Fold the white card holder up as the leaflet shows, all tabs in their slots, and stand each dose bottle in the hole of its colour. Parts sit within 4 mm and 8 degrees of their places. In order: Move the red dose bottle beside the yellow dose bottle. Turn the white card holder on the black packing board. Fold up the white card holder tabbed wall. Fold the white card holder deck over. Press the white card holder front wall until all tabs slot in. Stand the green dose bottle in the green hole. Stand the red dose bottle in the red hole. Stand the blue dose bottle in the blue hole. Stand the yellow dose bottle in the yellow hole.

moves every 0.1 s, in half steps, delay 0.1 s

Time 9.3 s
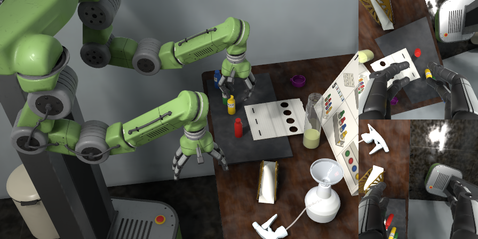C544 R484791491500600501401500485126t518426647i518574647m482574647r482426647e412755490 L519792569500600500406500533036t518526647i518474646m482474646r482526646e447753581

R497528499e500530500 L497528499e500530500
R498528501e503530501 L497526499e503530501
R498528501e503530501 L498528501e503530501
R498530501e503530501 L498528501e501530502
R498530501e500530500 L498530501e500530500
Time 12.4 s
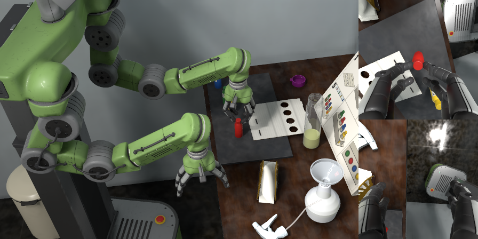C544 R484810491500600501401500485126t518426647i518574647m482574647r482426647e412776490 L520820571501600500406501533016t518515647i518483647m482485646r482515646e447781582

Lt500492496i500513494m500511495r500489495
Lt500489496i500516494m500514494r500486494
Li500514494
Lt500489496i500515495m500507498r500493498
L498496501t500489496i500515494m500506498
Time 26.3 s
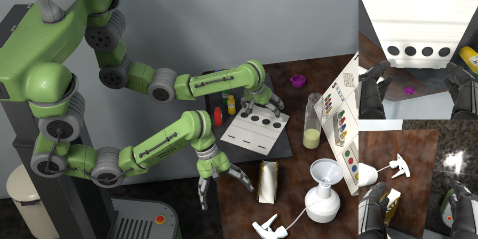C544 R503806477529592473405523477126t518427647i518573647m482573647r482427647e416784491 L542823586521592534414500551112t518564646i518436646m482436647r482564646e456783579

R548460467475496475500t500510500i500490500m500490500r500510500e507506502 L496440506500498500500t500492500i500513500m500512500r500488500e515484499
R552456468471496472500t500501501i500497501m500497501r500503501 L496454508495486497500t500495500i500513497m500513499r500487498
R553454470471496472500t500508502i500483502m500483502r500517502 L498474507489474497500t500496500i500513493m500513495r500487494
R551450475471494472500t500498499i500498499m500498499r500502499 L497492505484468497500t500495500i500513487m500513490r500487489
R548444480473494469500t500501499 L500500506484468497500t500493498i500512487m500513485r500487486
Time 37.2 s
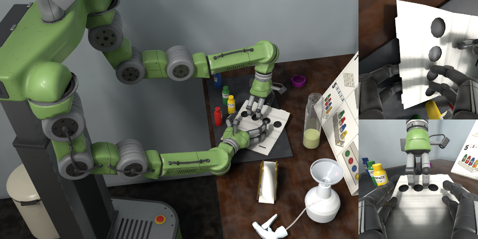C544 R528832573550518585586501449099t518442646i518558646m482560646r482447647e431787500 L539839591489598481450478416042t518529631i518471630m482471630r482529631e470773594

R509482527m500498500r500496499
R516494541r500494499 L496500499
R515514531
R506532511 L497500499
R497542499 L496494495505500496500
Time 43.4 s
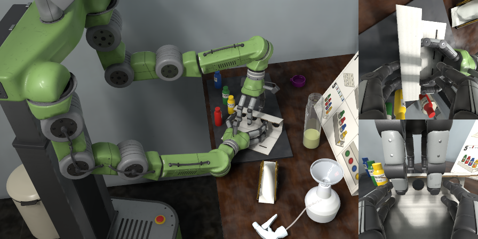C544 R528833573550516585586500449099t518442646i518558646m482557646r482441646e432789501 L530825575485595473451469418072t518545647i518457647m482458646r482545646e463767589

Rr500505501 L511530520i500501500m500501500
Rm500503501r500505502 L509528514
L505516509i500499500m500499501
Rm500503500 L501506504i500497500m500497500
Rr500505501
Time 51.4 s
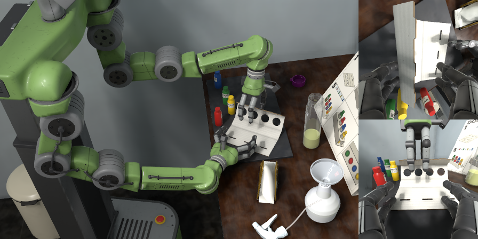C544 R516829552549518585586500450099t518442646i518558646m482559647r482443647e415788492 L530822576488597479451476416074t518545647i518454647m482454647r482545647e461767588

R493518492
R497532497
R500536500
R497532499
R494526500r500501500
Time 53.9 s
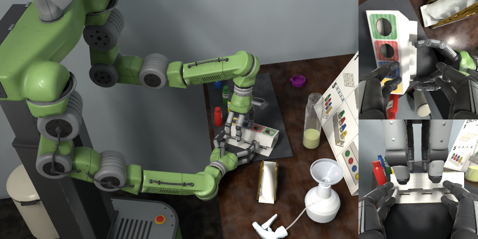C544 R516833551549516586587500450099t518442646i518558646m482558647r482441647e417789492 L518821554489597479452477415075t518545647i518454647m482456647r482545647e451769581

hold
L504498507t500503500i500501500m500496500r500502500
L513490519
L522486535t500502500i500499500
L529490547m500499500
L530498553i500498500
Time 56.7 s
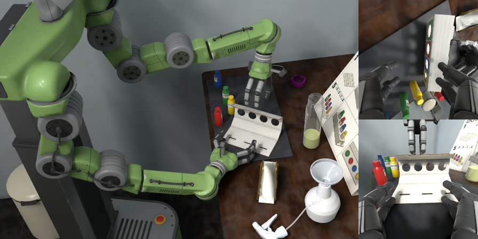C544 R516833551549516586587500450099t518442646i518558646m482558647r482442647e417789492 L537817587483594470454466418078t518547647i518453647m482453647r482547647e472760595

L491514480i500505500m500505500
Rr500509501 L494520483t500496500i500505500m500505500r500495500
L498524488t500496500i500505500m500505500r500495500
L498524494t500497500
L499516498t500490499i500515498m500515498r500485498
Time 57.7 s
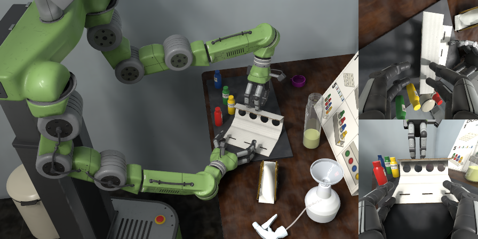C544 R516833551549516586587500450099t518442646i518558646m482558647r482442647e417789492 L536819585483593468454464419045t518532646i518472646m482472646r482529646e471762594

L513496521495500504500r500505500
Le506502506
Rm500504499
hold
L503502501
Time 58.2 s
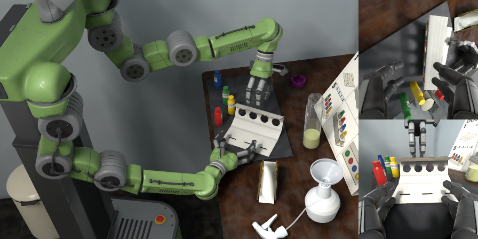C544 R516833551549516586587500450099t518442646i518558646m482558646r482442646e417789492 L537818588481592466455461420059t518538647i518462647m482462647r482538647e474759597

Rm500503500r500509502 L511512513
L517522524496500501500
L515536525494500502500
L510546516493500504500
L501546497
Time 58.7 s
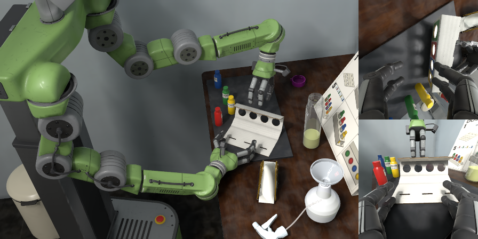C544 R516833551549516586587500450099t518442646i518558646m482558647r482442647e417789492 L540823592480591463456458421059t518538647i518462647m482462647r482538647e478760600

L491536480
Rr500509501 L482512466
L478490461
L477484457
L477488457e472508480
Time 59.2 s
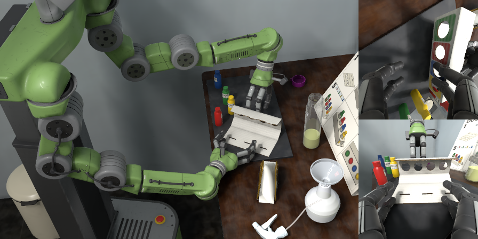C544 R516833551549516586587500450099t518442646i518558646m482558647r482442647e417789492 L536827586479590462456457421059t518538647i518462647m482462647r482538647e476764598

L479494456e474510479
L479502456e475512481
L479510456
L480514460t500502500
L487510475
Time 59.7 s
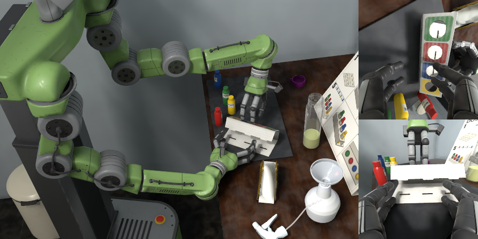C544 R516833551549516586587500450099t518442646i518558646m482558647r482442647e417789492 L530826575479590462456457421058t518537647i518462647m482462647r482536646e468767592

Rm500502499 Lr500503500
hold
Rr500508500 Lr500504501
Lt500497500i500503500m500503500r500498501
L497500492496500501500t500492500i500508500m500508500r500492501
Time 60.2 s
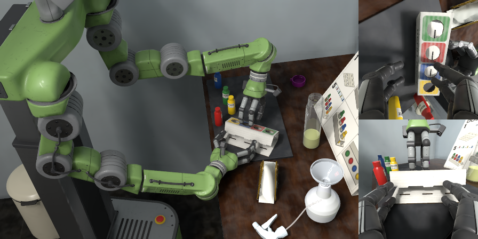C544 R516833551549516586587501450099t518442646i518558646m482558646r482442646e417789492 L529827573479590462456457421060t518538646i518462647m482462647r482537646e467767591

L493500485492500503500t500491500r500493500
Rm500502500r500508501 L492500484491500505500t500493499i500511498m500511498r500489498
L494502487488500508500t500483496i500525493m500525493r500476493
L496504489482500510500t500474491i500537485m500537485r500465486
L496508489480500511500t500479493i500528489m500528489r500472489e516502509
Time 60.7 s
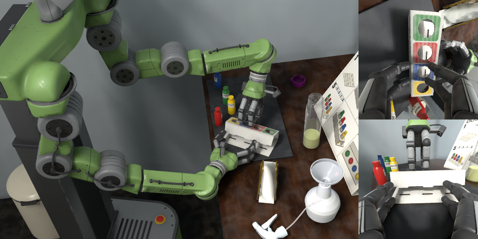C544 R516833551549516585587500450099t518442646i518558646m482559646r482442646e417789492 L527826570475586455458448425024t518522644i518482643m482482643r482517643e467766591

Rm500501500r500508502 L496506487494500502500t500494499i500510498m500510498r500493499e497512499
L494506489511500494500t500518507i500476509m500480507r500521508e479516488
Re498504501 L494506487521500489500t500517506i500477509m500480507e468518479
Re498502501 L494506489523500488500t500514505i500479507m500479507r500518506e468520479
Rm500500501 L496512493515500493500t500504501i500479506m500480507r500508502
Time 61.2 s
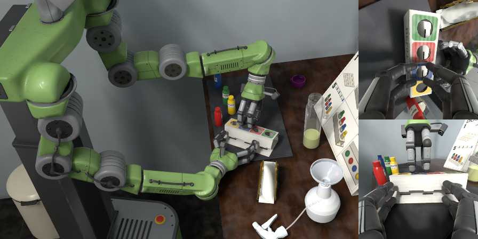C544 R516833551549516586587500450099t518442646i518558646m482559646r482443647e417789492 L526826567478588458457452424020t518524646i518488642m482488641r482521646e466768590

Rm500499501r500506501 Li500480505m500480506
Rr500505501 Li500479505m500479506
Li500480505m500480505
Rm500498500 L496520495i500481505m500481505
Rr500504501 Lm500485504
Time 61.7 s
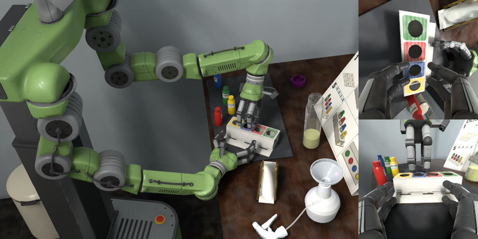C544 R516833551550516585586500450099t518442646i518558646m482560647r482444647e417789492 L526825568480591462455458421038t518526647i518472646m482472646r482526647e463769589

hold
Li500501500m500501501
Rm500498500 Li500507500m500507500
Rr500505500 Li500511499m500512500
Li500512498m500515499
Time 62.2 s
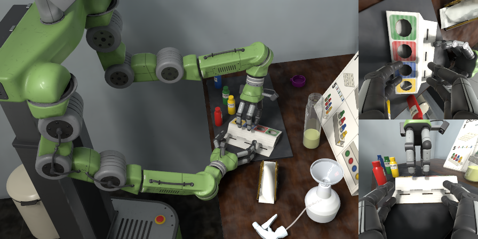C544 R516833550550516585586500450099t518442646i518558646m482558646r482442647e417789492 L526827567480591463455458421048t518526647i518462649m482457649r482526647e463770588

Rr500504500 Li500510498m500519498
Rm500498501 Lm500522498
Lm500524497
Rr500504501 Lm500525496
Lm500526496
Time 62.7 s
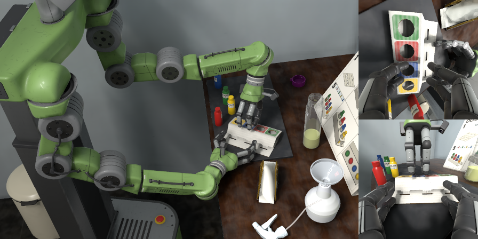C544 R516833551550516585586500450099t518442646i518558646m482558646r482442646e417789492 L526827568480591463455458421037t518526647i518473647m482462648r482526647e463770589

Rm500498501 Lm500525496
Lm500522496
Rr500504502 Lm500500501
Lm500489503
L498506494499500503500t500502500i500495502m500484503r500503500
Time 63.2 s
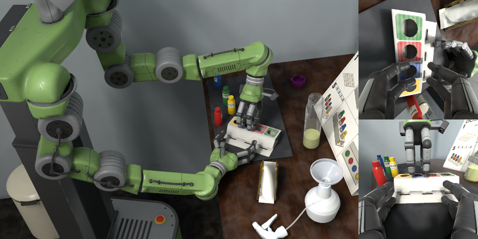C544 R516833550550516585586500449099t518442646i518558646m482558647r482442647e417789492 L526827567480590462455457421035t518526647i518475645m482485645r482526647e463770589

L498494494503500501500i500494502
L498482494506502498500t500502500i500494502m500492501
L499474498506502498500m500496500
Rr500504500 L501470504504500499500i500497501
L506472511502500499500i500501500
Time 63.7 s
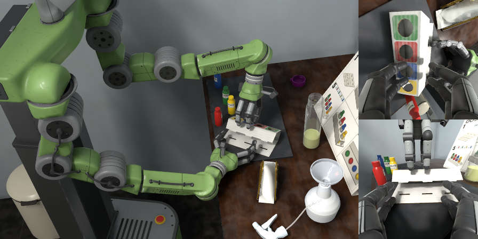C544 R516833550550516585586500450099t518442646i518558646m482558647r482442647e417789492 L526822566481592466455461420043t518528647i518469647m482471647r482529647e462768588

Rm500499500 L510476516502500499500i500502499
L513480519504500499500
L513484521506500498500
L512488523506500498500
L511490520505500496500
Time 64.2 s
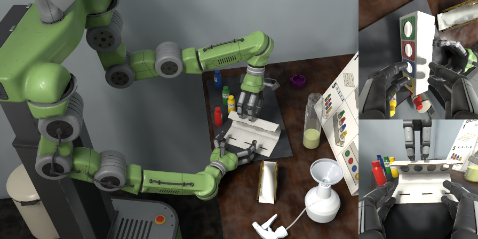C544 R516833550550516585586500449099t518442646i518558646m482558647r482442647e417789492 L528817571483593469454464419041t518528647i518471647m482471647r482529647e463764588

Rm500499500 L508494510
hold
hold
L497512497508500497500t500502500i500499500m500499500r500501500
L496524493513500494500t500507500i500494500m500494500r500506500
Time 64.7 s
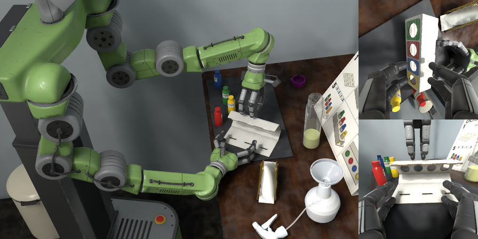C544 R516833550550516585586500450099t518442646i518558646m482558647r482442646e417789492 L529816573484594471454467418041t518528647i518471647m482471647r482529647e464763589

L496534495511502494500
L500538500
L503536501504500499500
L502532499
L502520499
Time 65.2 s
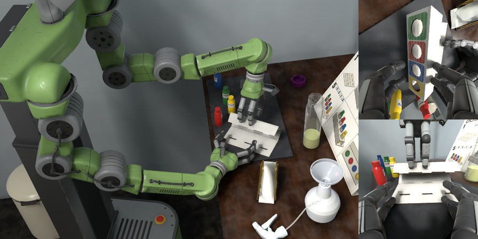C544 R516833550550516585586500450099t518442646i518558646m482558647r482442646e417789492 L529824572487597478452474416054t518535647i518466646m482465646r482535647e461769587

L500506500
Rr500504501e498502501 L500488500498500501500t500499500r500500499e501500502
L500474500494500502500
L508468510491500505500
L513472521486500509500
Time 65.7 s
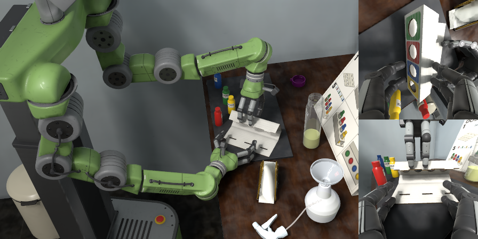C544 R516833550550516585586500450099t518442646i518558646m482558647r482442646e417789492 L529822572487596475452472417053t518535647i518465646m482465646r482535646e462769587

L518480528484500510500r500500501
L518488530484500510500
L513496519
L505500509496500501500
hold
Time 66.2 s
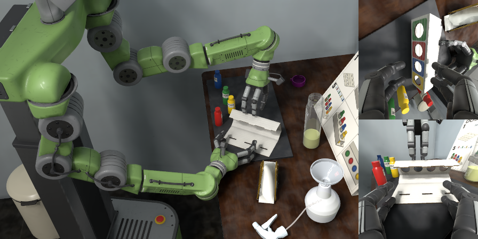C544 R516833550550516585586500450099t518442646i518558646m482558646r482442647e417789492 L532818577480591465455460421053t518535647i518465646m482465646r482535647e469762592

hold
L501504504491500505500t500497500i500503500m500503500r500497500
L503508509480500511500t500495500i500505500m500505500r500495500
L506510513475498515500t500495500r500495500
L506514513475498515500t500495500i500505500m500505500r500494500
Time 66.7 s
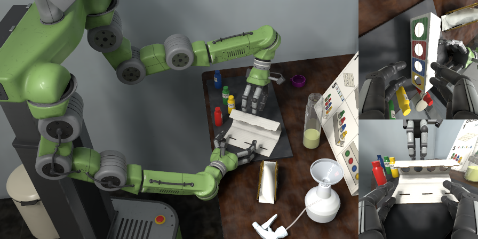C544 R516833550550516585586500450099t518442646i518558646m482558647r482442647e417789492 L532819578476587457457450425047t518531647i518468647m482468647r482532647e472761594

L506520513477500512500t500495500i500505500m500505500r500494500
L504526511479500511500t500494499i500508499m500508499r500491498
L503530508480500511500t500498500i500502500m500502500r500498500
L501532502482500508500
L493522492489498506500
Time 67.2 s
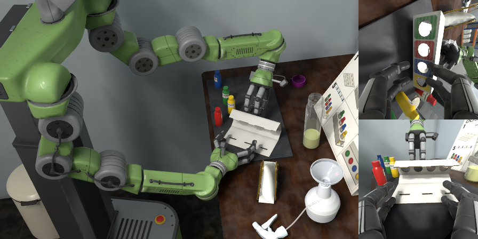C544 R516833550550516585586500450099t518442646i518558646m482558647r482442647e417789492 L533825580466573441464432437034t518525646i518475646m482475646r482525646e482759601

L487508481494498502500r500501500
L485502473
L484500472t500501500
L484496472508500497500
L485492473511500494500
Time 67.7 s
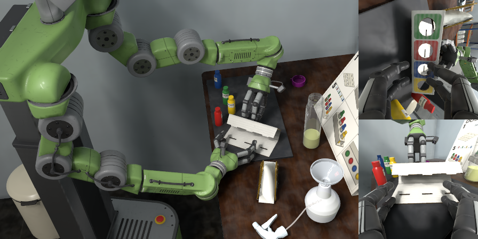C544 R516833550550516585586500450099t518442646i518558646m482558646r482442647e417789492 L530826575466570438465429439036t518526647i518474646m482474646r482525646e481761600

L492492482
L497498492502500499500
hold
Lm500501500
Lt500503500i500497500m500498500r500504500
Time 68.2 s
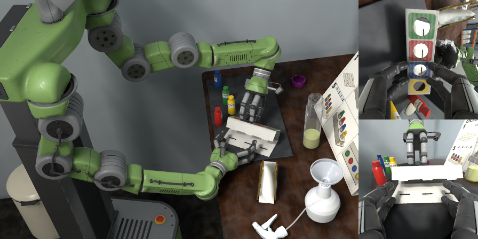C544 R516833550550516585586500450099t518442646i518558646m482558646r482442647e417789492 L528825572467574441464433436037t518526647i518473647m482473647r482526646e476761597

L503504501498500501500m500497500r500505500
Re498502501 L505508503494500502500r500505500e510510505
Lr500504500e510512505
Re498502501 L502504499e503514501
L496500495506500498500e487516492
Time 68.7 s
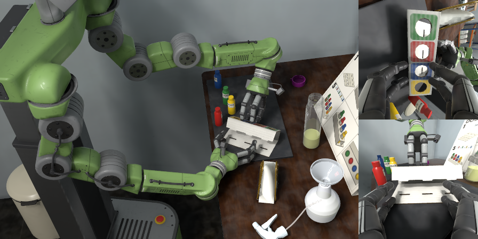C544 R516833550550516585586500450099t518442646i518558646m482558646r482442647e417789492 L529826572467572439464431437043t518529647i518471647m482471647r482531646e477763598

Re498502501 L492498490513500494500e473526484
Rm500500501 L492494488518500490500e465522478
Re496510501 L492496484518500490500r500500501e478508486
L493498485518500490500r500499501e471506478
L493502485518502490500m500501500r500498500e471512478
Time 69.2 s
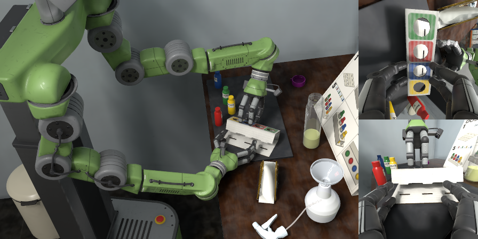C544 R516833550550516585586500450099t518442646i518558646m482558647r482442647e417788492 L527825570472581449460442429043t518529647i518470647m482470647r482531647e471767594

L494502487518500490500i500501500e472514480
Rr500503501 L494504487516500492500e475514483
L497504491511500494500
Rm500499500 Li500502500m500502500
hold
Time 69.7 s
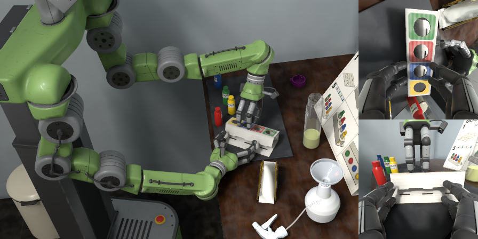C544 R516833550550516585586500449099t518442646i518558646m482558647r482442647e417789492 L526826568479589461456455422044t518529647i518470647m482470647r482530647e464770589

hold
L498504494504500499500
L494506489509500497500m500502500
L493506485511500494500
L493506485511500494500i500502500
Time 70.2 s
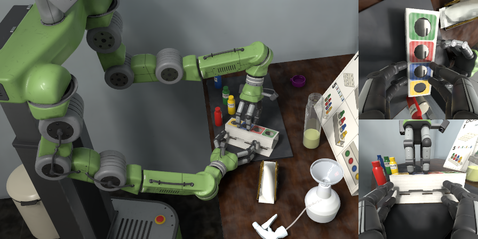C544 R516833550550516585586500450099t518442646i518558646m482558647r482442647e417789492 L526826567480591465455460420043t518529647i518470647m482470647r482530647e463770588

Rm500499499 L495504491m500503500
hold
hold
Rm500499500
Rr500503500 L499504498500500500500i500503499
L499504498505500496500m500503499
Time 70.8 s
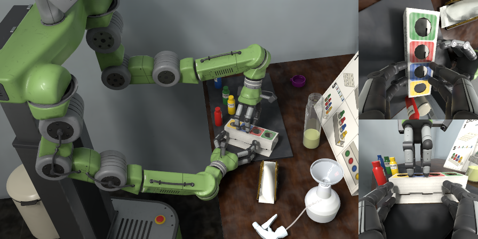C544 R516833551549516586587501450099t518442646i518558646m482558646r482442647e417789492 L525827565483593468454464419043t518529647i518470647m482470647r482530646e460772587

Rm500499501 L500504500513500494500
L499504498513500494500i500502500
L499506496509502495500
L499504498507502496500
L501504497507500496500i500501500
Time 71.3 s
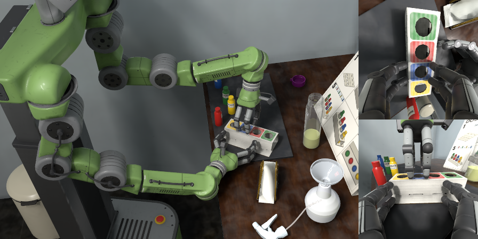C544 R516833551550516585586500450099t518442646i518558646m482558646r482442646e417789492 L525827565487596476452473416042t518529647i518471646m482471646r482530646e458773585

Rm500499501 Lm500501500
Rr500502501
hold
hold
L500502500497500503500
L500500500491500505500m500501500r500500501
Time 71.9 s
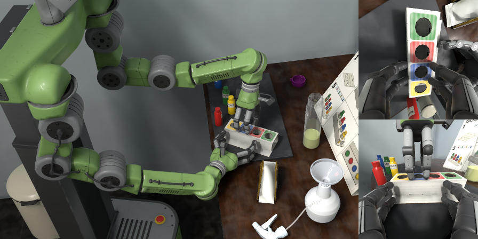C544 R516833550550516585586500449099t518442646i518558646m482558647r482442647e417789492 L525828565489597479452476416042t518529647i518471646m482471646r482530646e457774584

Rm500499500 Li500501500r500500501
L501502502
L501502504
Li500501500
L503500501
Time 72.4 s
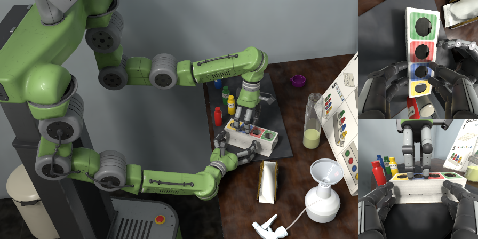C544 R516833550550516585586500449099t518442646i518558646m482558647r482442647e417789492 L525827566487596475452472417042t518529647i518471646m482471646r482530647e458773585

hold
hold
Lm500501500
Lr500499499
L501502502502500499500
L500504500504500499500i500501500
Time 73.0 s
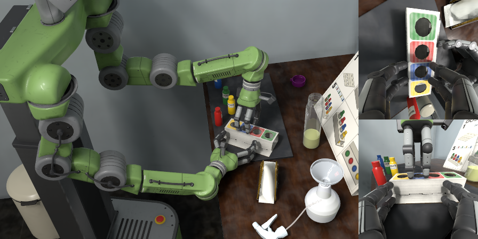C544 R516833550550516585586500449099t518442646i518558646m482558647r482442647e417789492 L525827566487596475452472417043t518529647i518471647m482471647r482530647e458773585

L500504500506500498500
Rm500500499 L499504498505500496500
hold
hold
hold
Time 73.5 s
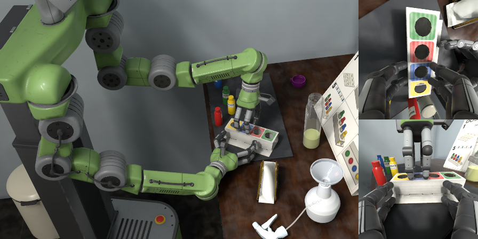C544 R516833551550516585586500450099t518442646i518558646m482558646r482442647e417789492 L525828566489597479452476416043t518529647i518470647m482470647r482529646e457774584

Rm500500501 L499502498502500499500
L498504494504500499500
L497504492506500498500r500500501
L496504493506500498500m500501500r500501501
L496504493503500497500
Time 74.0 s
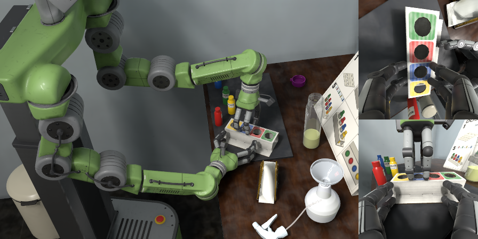C544 R516833550550516585586500450099t518442646i518558646m482558647r482442647e417789492 L525828565490598481452479415044t518529647i518470647m482470647r482528646e456774584

L496506493503500497500m500503500r500503501
Li500504500
Lm500505500r500505502
Li500506499
Rm500499500 Lm500506499r500506502
Lt500503500i500504499m500504499r500510502
L503506503495500504500t500504500i500503499m500503499r500512502
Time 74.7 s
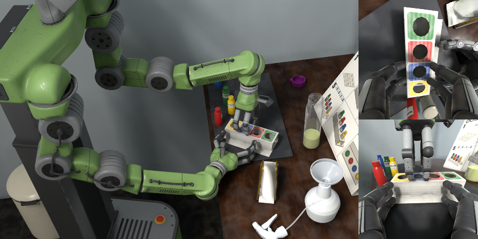C544 R516833550550516585586500450099t518442646i518558646m482558647r482442647e417789492 L525828565492598484451482415045t518529647i518468647m482468647r482527646e455775583

R492524503 L507502508491500505500r500513502
R496516501r500501500 L507494508493500504500i500502499m500502499r500510501
R498506501496498501500 L504482505i500500499m500500499r500499499
R498494501 L501472504i500498500m500498500r500495499
R496480499 L499468503i500497501m500497501
